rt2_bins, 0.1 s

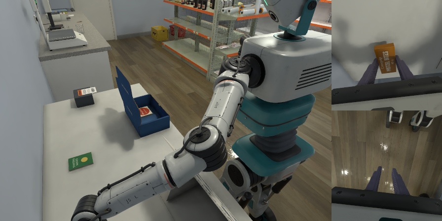R 410 -159 928, -1 -1 -100, 1 100 -1, 34. L -222 747 834, -37 -3 -93, 8 -100 0, 54. Base. Camera -416 687 1522, 75 -33 -58, -41 -91 -1

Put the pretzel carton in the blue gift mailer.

0 128 128 128 128 128 128 188 141 126 139 128 126 119 153 128 128 128
